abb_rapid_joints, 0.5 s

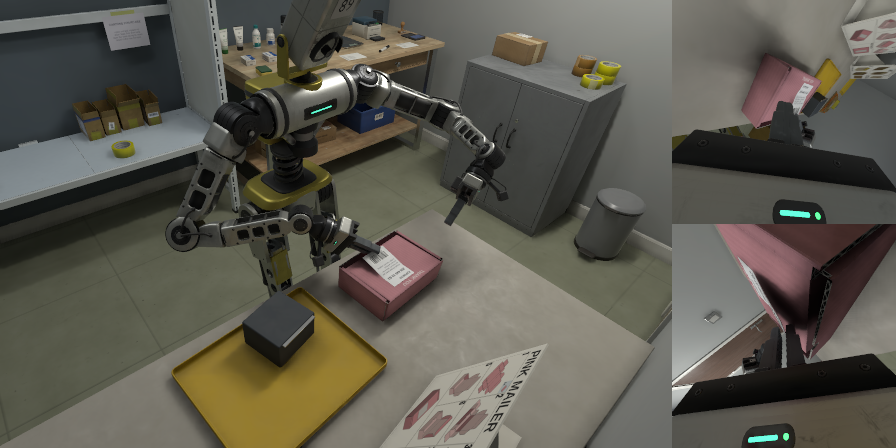R joints -1 41 -34 131 -161 37 -56, 397 -72 950, 69 60 -40, -50 0 -87, 8. L joints 60 49 -62 89 -68 65 -137, 489 124 1000, 3 -76 -65, 27 -62 74, 0. Torso joints 467. Base. Camera 884 -741 1684, -54 57 -62, 70 71 4
T_ROB_R: MoveAbsJ [-0.9,41.2,-34.1,131.4,-160.5,36.8,-56.0], vmax, fine, tool0;
T_ROB_R: g_MoveTo 7.8;
T_ROB_L: MoveAbsJ [59.6,48.5,-62.0,89.4,-67.9,64.9,-136.6], vmax, fine, tool0;
T_ROB_L: g_MoveTo 0.0;
Set_torso [467.0];
Set_base [0.0,0.0,0.0];

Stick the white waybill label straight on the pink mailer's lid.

T_ROB_R: MoveAbsJ [-6.3,40.6,-29.3,134.1,-158.0,37.4,-60.5], vmax, fine, tool0;
T_ROB_R: g_MoveTo 8.9;
T_ROB_L: MoveAbsJ [59.6,48.6,-62.0,89.6,-68.0,64.8,-136.6], vmax, fine, tool0;
Set_torso [467.8];
Set_base [-0.1,0.0,0.0];
